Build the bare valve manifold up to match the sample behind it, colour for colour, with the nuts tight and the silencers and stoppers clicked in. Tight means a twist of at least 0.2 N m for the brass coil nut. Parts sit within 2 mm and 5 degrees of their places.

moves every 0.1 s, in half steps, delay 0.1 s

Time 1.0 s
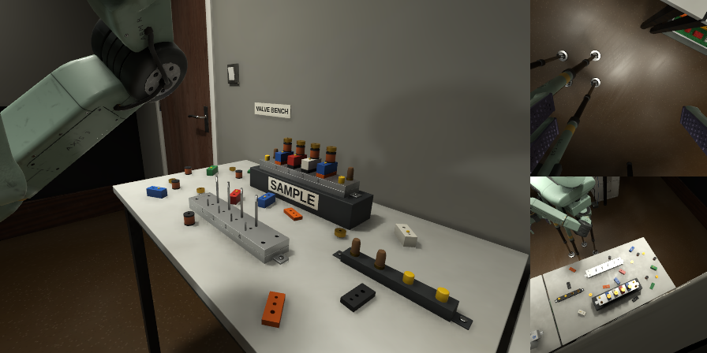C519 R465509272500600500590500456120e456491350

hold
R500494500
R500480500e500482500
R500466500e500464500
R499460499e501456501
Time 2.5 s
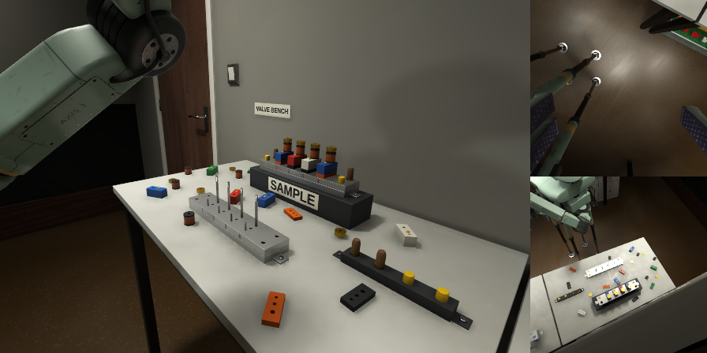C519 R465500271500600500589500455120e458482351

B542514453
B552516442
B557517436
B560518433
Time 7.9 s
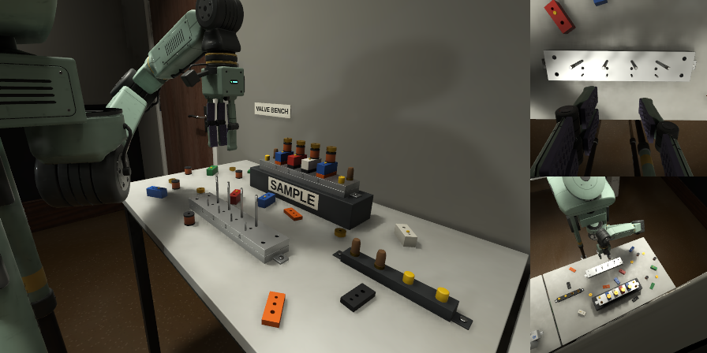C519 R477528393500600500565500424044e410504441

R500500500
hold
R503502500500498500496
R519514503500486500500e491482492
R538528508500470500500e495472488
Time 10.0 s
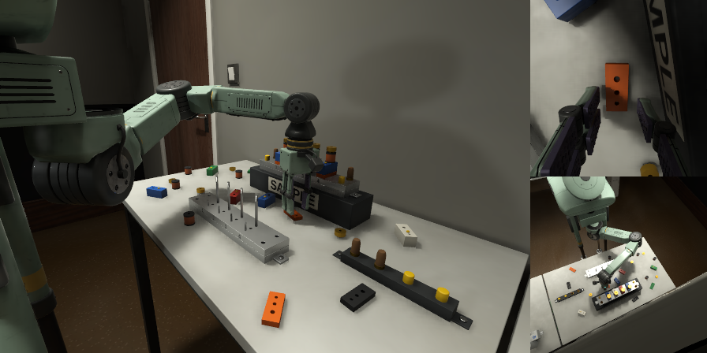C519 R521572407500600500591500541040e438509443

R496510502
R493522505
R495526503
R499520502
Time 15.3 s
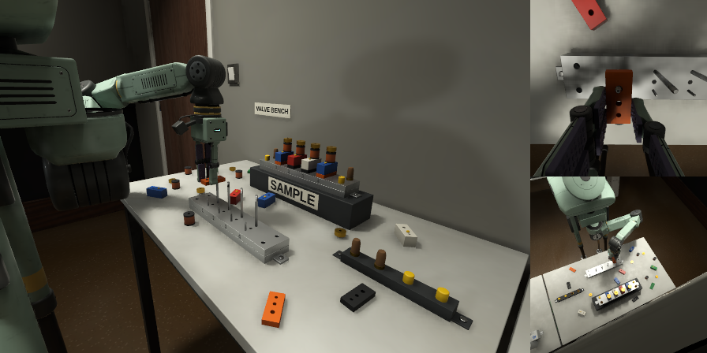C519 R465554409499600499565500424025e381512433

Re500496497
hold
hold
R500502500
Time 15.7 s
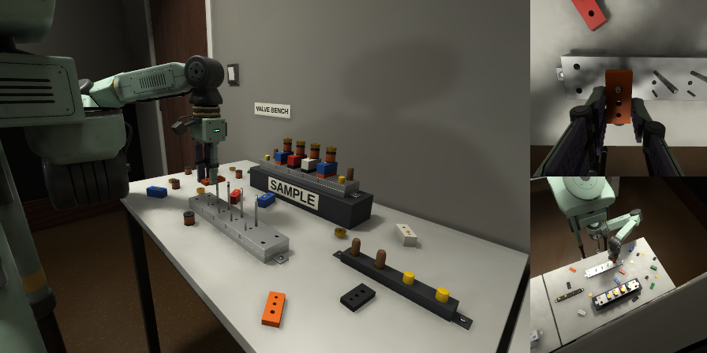C519 R465554409499600499565500424025e380511432

R499496502
R499504502
R500512500
R500514500
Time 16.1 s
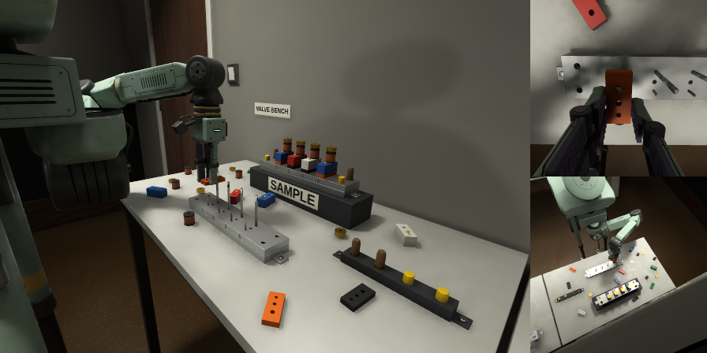C519 R465554409499600499565500424025e380511433

hold
hold
R500504500
R500498500
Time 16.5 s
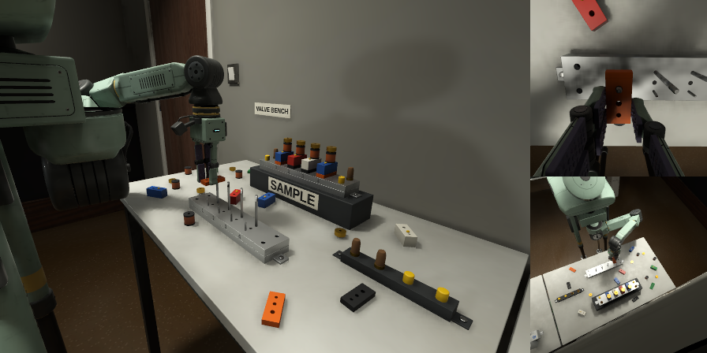C519 R465554409499600499565500424025e380511432

R500504500
R500512500
R500514500
hold
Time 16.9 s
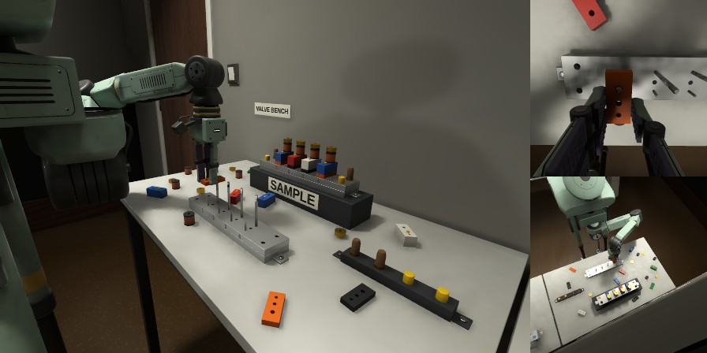C519 R465554409499600499565500424025e380512433

hold
R499502502498502506500
R500494500496502507500
R500502500
R498510499
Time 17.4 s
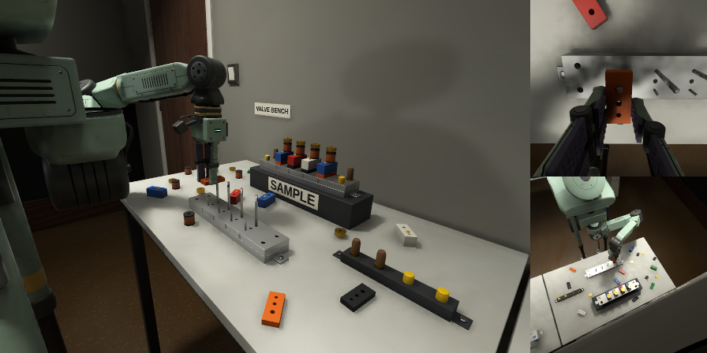C519 R465554409496600497565500424025e382511433

R498512499
hold
hold
hold
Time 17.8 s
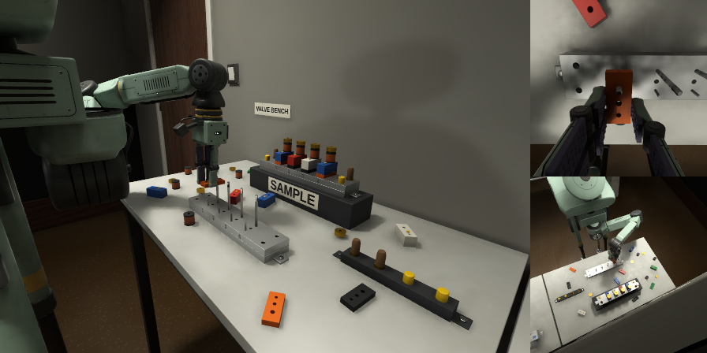C519 R465556409496600497565500424025e381512433

R502532501
R504560501e498522506
R503562500
R503544500
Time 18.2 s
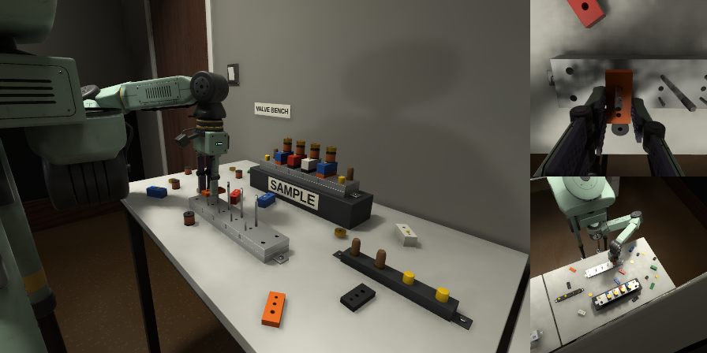C519 R465565409496600497565501424025e381515434

R501530498
R501522498498500499515
hold
hold
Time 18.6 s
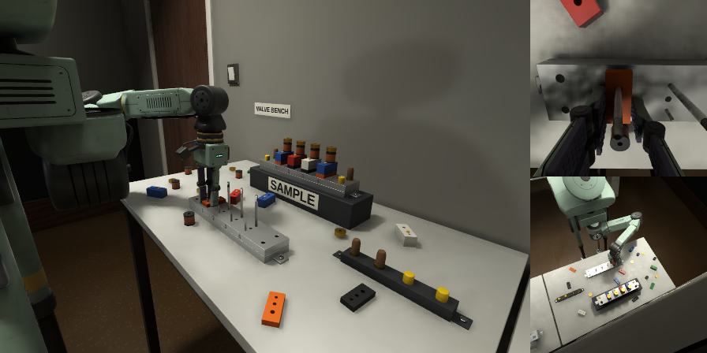C519 R465570409497600497565500424025e381518435

hold
hold
hold
hold
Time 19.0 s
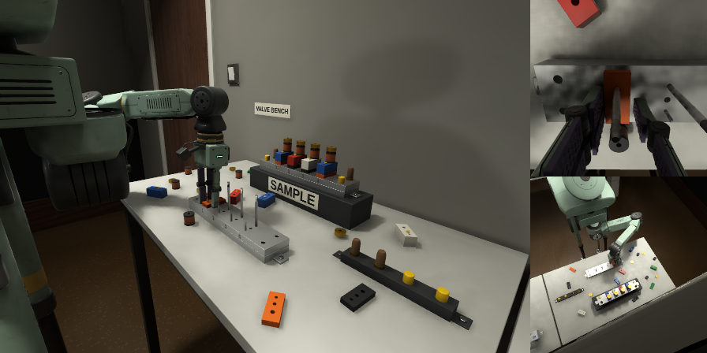C519 R465570409497600497565500424040e381518435

hold
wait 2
R505480491500498500500
R512462476500494500500
R524454447502488501500
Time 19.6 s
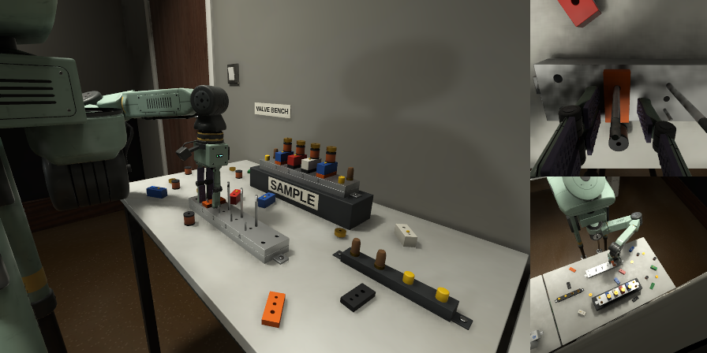C519 R466567407497600497566500424040e383515435

R535458420501482498500e563430506
R547472396501476498500e595430511
R557486381501472498500e638462529
R562496375500470497500e670484527
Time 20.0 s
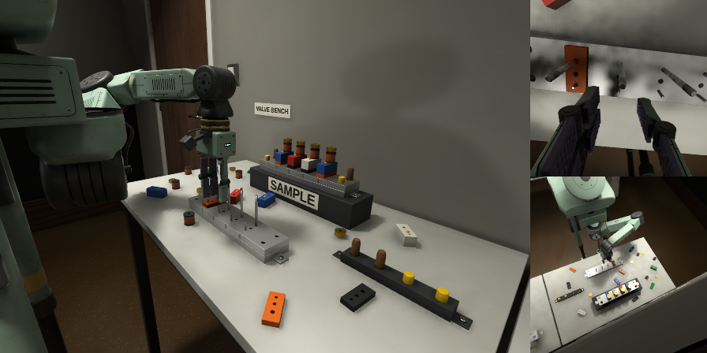C519 R474559390497600499576501435040e403502439

R564502373500470497500e688500518
R561506371500470497500e705514501
R561512371498470499500e707524477
R559518372498470499500e696522452
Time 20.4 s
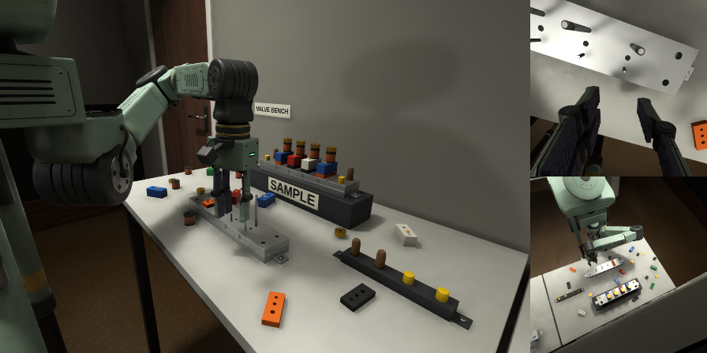C519 R487560363499600500588501453040e445503439

R554522379500470497500e667508431
R550528383500472497500e649516424
R545534399500476497500e616512423
R535538427500484497500e580506439
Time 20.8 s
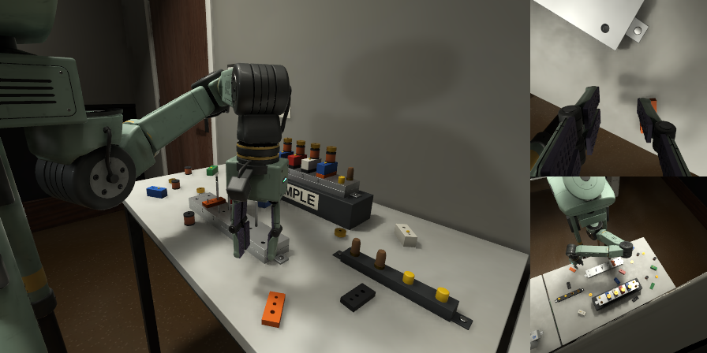C519 R499565339499600500596501472040e477505423

R522536458500490497500
R509528479
R504520493
hold
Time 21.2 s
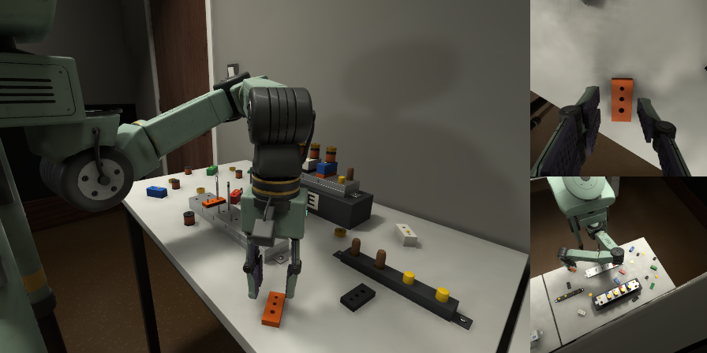C519 R503571330500600501598500478040e483505418

hold
hold
R501512496
R502524491500502500500
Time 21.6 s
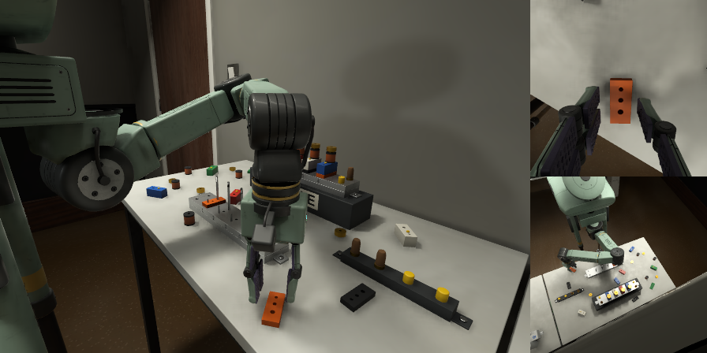C519 R503572330501600500598499478040e484506418

R502526494
R501522498
R500514500
hold
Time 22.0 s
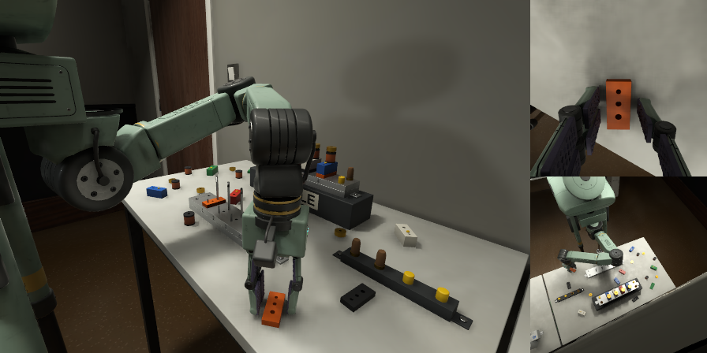C519 R503577329500600500597500477040e485508418

hold
R500498500500500500473
hold
R500500500
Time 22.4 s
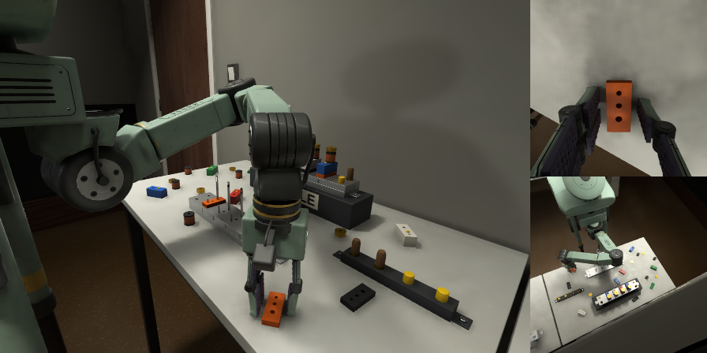C519 R503577329500600500597500477035e485508418

hold
hold
hold
hold
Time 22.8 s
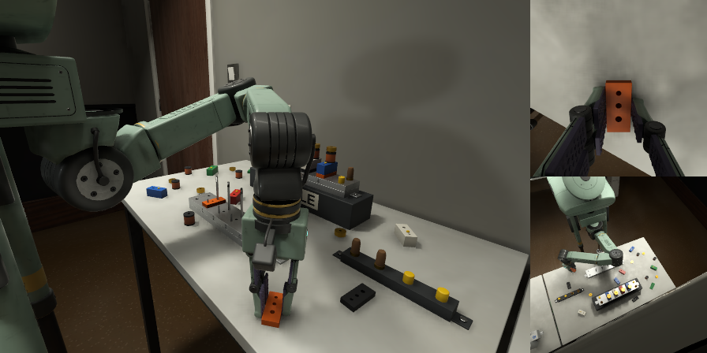C519 R503577329500600500597500477025e485508418

hold
hold
hold
R499480504500492500500
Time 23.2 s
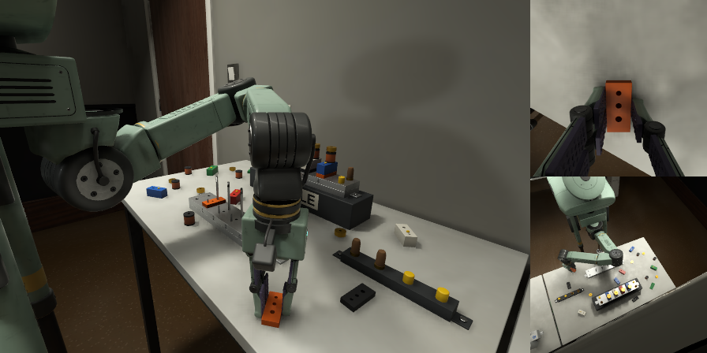C519 R503577329500600501597500477025e485508417

R497458513500480500500e481488513
R494448529500456500500e473504529
R492446548499432502500e454494537
R490446562500412503500e440492547
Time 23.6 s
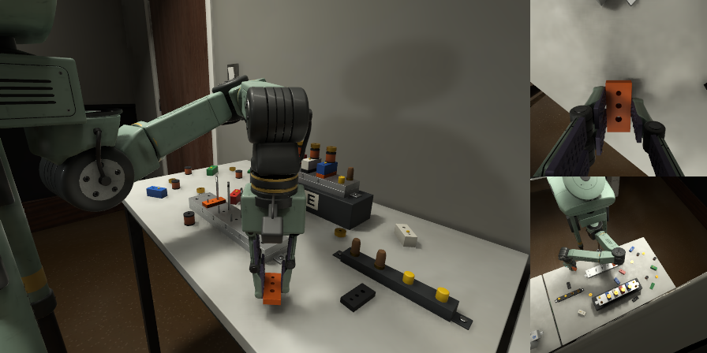C519 R502568335501600500600499507025e479506423

R486444569502402501500e432490547
R485448571502398501500e419476544
R482450571502396501500e416478542
R482452571502396501500e418484536
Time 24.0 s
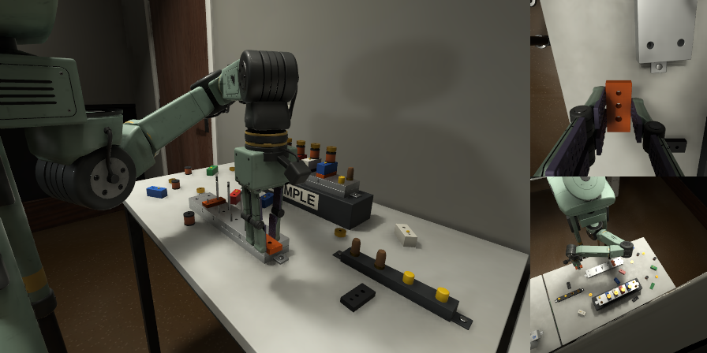C519 R499556350500600500569500572025e462503432

R485456571500396500500e410478530
R488458574500394500500e403470523
R488462574500396503500e418488520
R488468574500396503500e419488513
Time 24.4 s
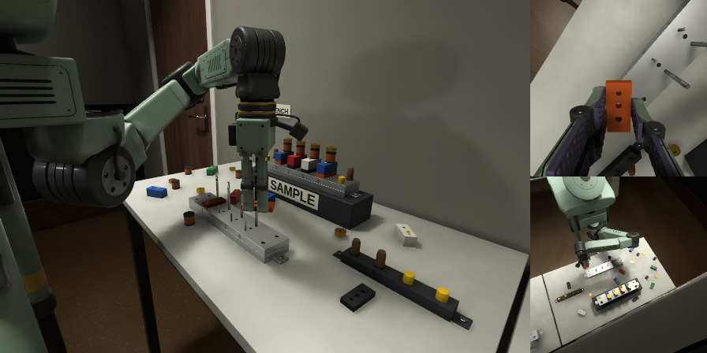C519 R496547365500600499500501600025e443499438

R488478571502398501500e414480506
R490490556502416501500e441498508
R493502543502434501500e461510509
R497518526500462500500e479512506
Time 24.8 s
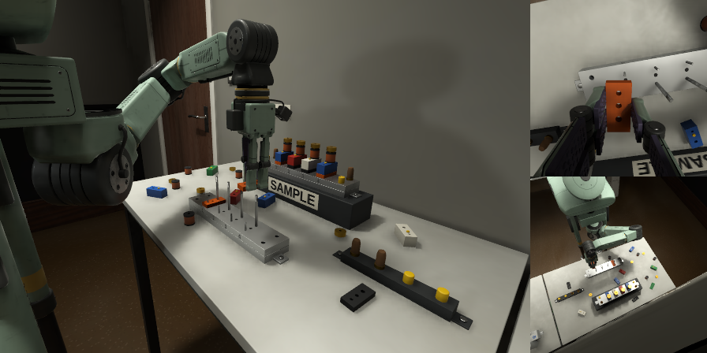C519 R494544377500600499441501581025e429499439

R498524512500484500500
R499522502
R500514500
R500506500
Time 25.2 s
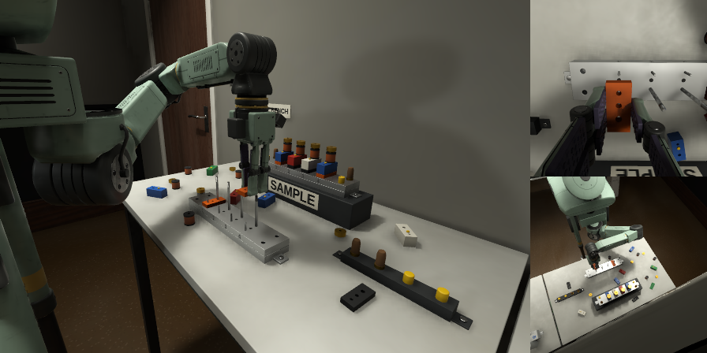C519 R493549379500600499436500576025e428500440

hold
hold
R500514500
R500524500
R500520500
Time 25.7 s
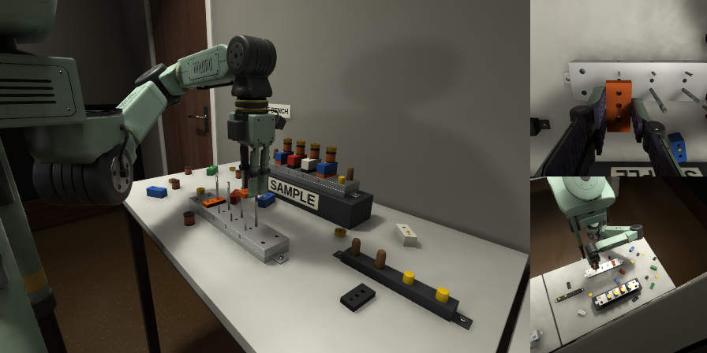C519 R493551379500600499436500577025e428501441

hold
hold
hold
R500512500
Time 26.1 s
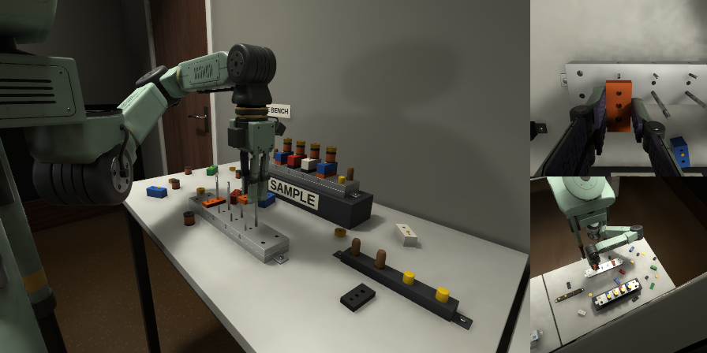C519 R493552379500600499436501577025e428501441

R499524502
R497520500
hold
hold
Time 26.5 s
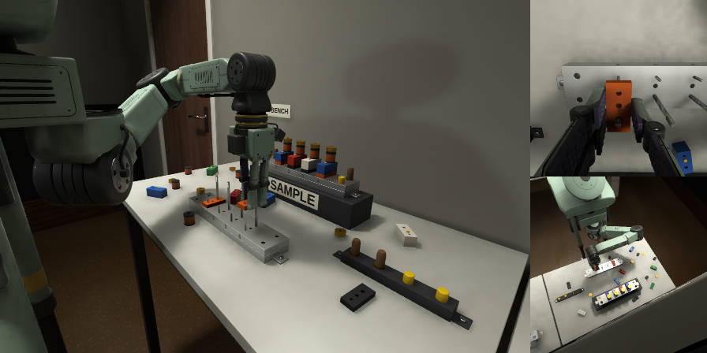C519 R493556379500600499436501577025e428503441

hold
R500530500
R500558500
R500562500
R499548502
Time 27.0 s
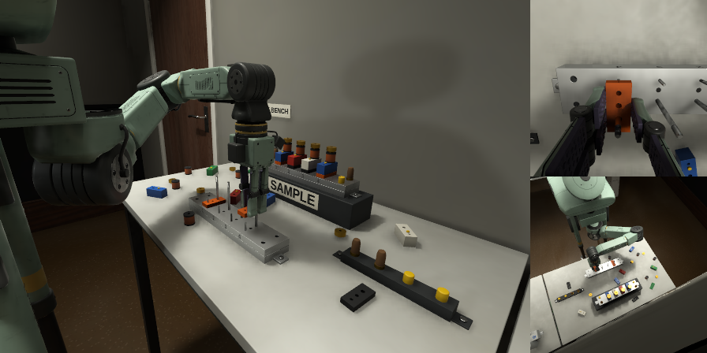C519 R493563379500600499436500577025e429506442

R500532500501500498500
R500520500501500498515
hold
hold
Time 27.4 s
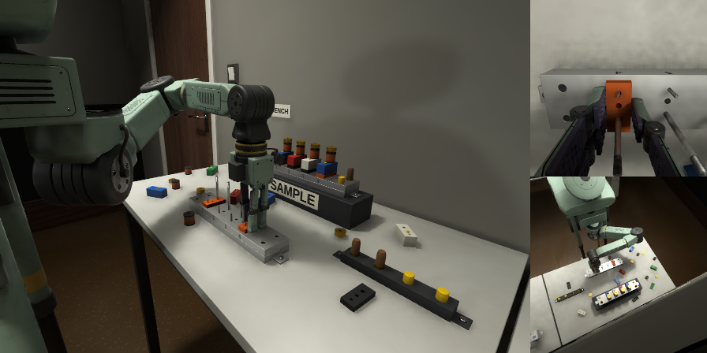C519 R493570379500600500436500577028e429507443

R500500500
hold
hold
hold
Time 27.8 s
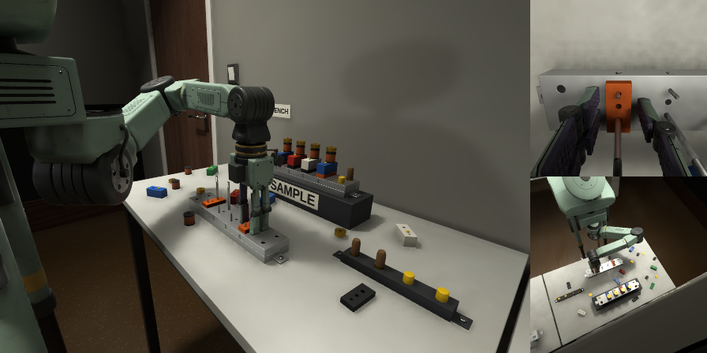C519 R493570379500600500436500577040e429507443

hold
R500478500
R500454500
R500430500e495480493
R500414500e498476490
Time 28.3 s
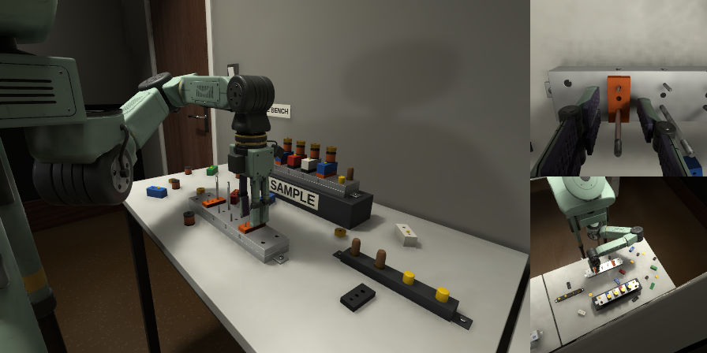C519 R493561379500600500436500577040e428504442

R508396491
R522392474e536452475
R550428446500502503500e594472474
R577468423500504503500e632486467
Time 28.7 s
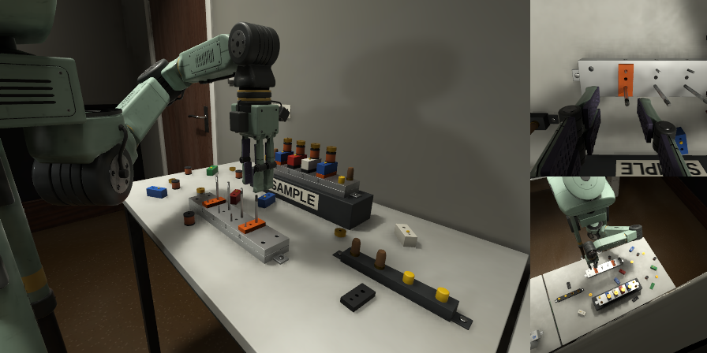C519 R498541373500600500436501577040e437497438

R587510414500506500500e646510463
R583532416e630516457
R580548416498504499500e615512450
R579556420500504500500e608528449
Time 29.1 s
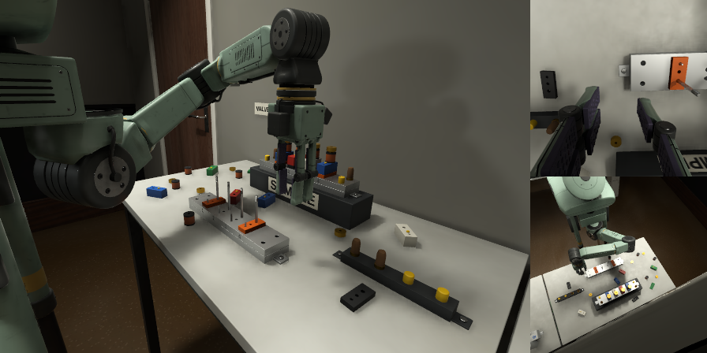C519 R516546356499600500439500579040e464498429

R579566420500504497500e610550446
R575574422500504497500e597550446
R566578430500504497500
R553574443
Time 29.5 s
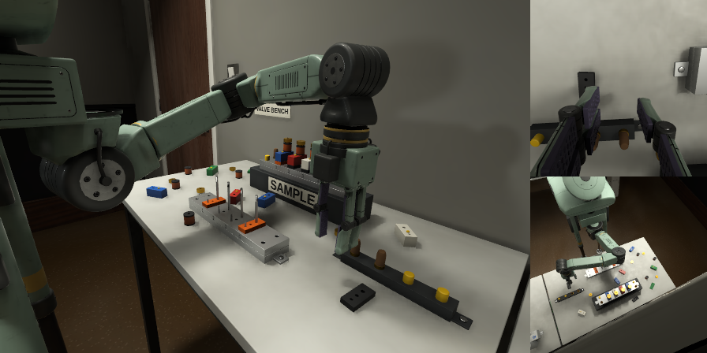C519 R532561340499600500441499581040e485507417

R535564464498502499500
R519550480
R509532492
R505518497
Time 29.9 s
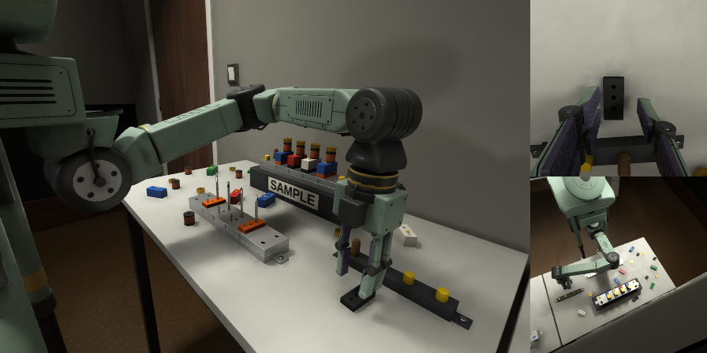C519 R537571335499600500442500581040e491512413

hold
hold
hold
R503512500
R507522498500502500500
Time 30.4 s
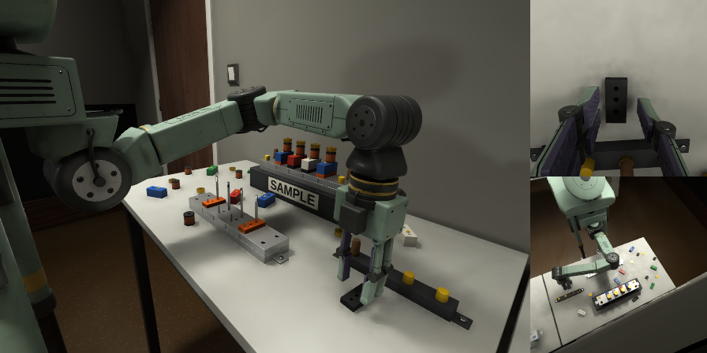C519 R537572335499600500442500581040e491512413

R507528498
R503522500
R500514500
hold
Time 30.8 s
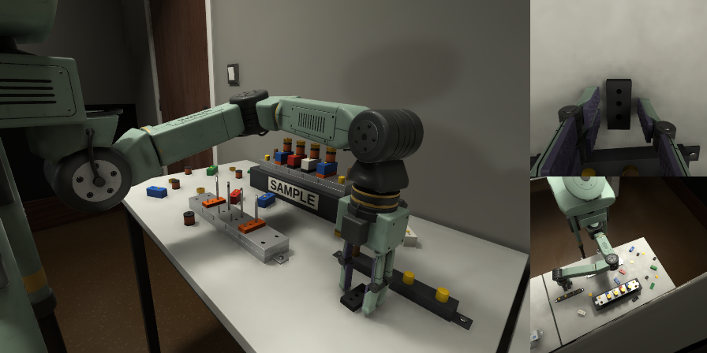C519 R538577335499600500442500582040e492515413

hold
R500500500501500498473
hold
R500500500500500500500
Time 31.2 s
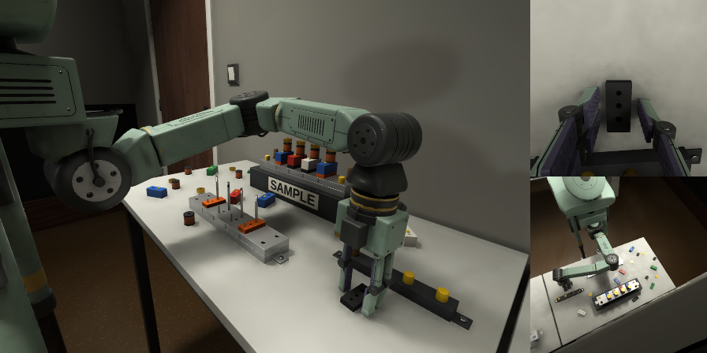C519 R538578335500600500442500582039e492514413

hold
hold
hold
hold
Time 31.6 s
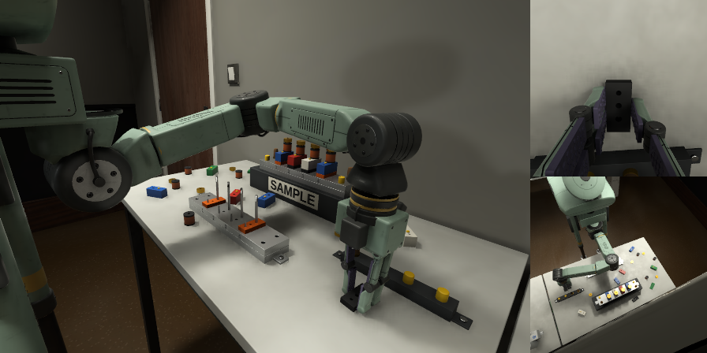C519 R538578335500600500442500582026e492514413

hold
hold
hold
R495478506
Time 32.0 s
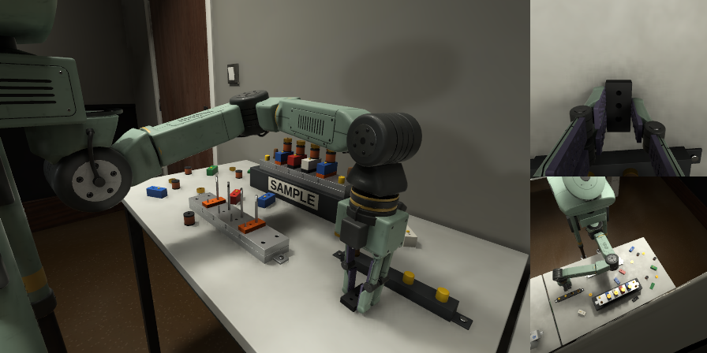C519 R538578335500600500442500582025e492515413

R486458517
R466442537500498500500
R447438555
R431434573500496500500e422476565
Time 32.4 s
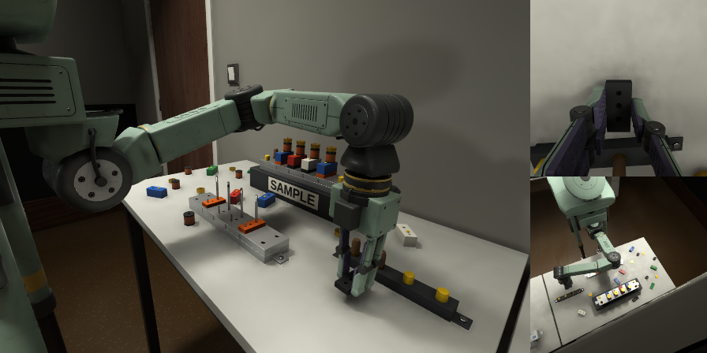C519 R533568340500600500442500581025e484509419

R420434584e407482571
R412438593500496503500e394488571
R409444594500496503500e387492564
R409446594500494503500e380500559
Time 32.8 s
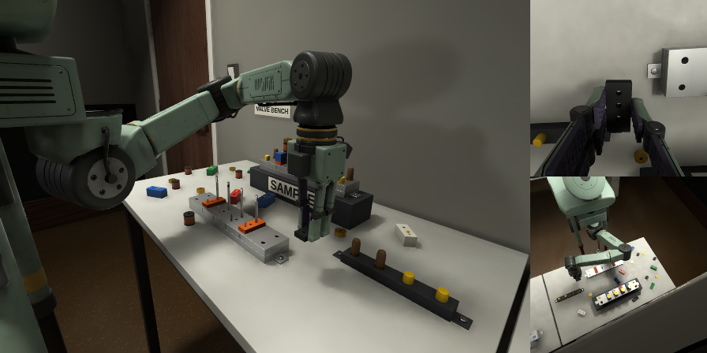C519 R516555358501600499440501580025e461506434

R408450595e377510551
R405456598502496504500e365506541
R405464598502496504500e345492527
R417482584500496503500e349484510
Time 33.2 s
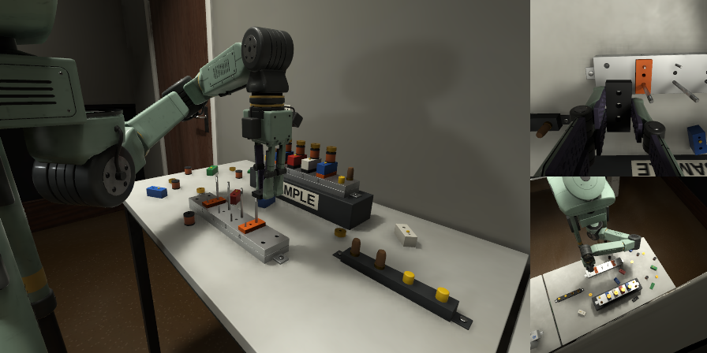C519 R496545378501600499437501578025e431507443

R439502561e385494501
R466520534502498501500
R486530517
R498524506
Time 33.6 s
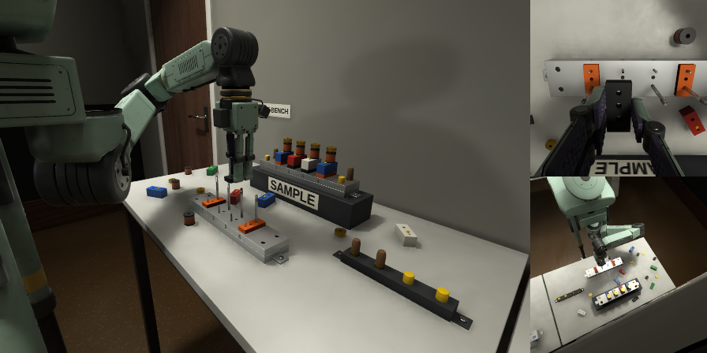C519 R485546389500600500436501577025e415508443

R500514503
hold
hold
hold
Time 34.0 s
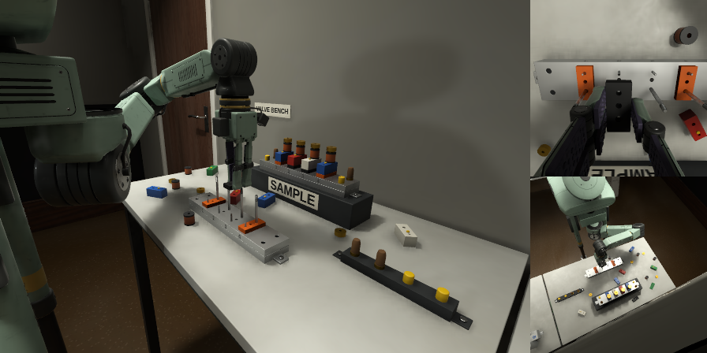C519 R485549389500600500436500577025e415509443

R501514498
R503524500
R502520501
R500508500
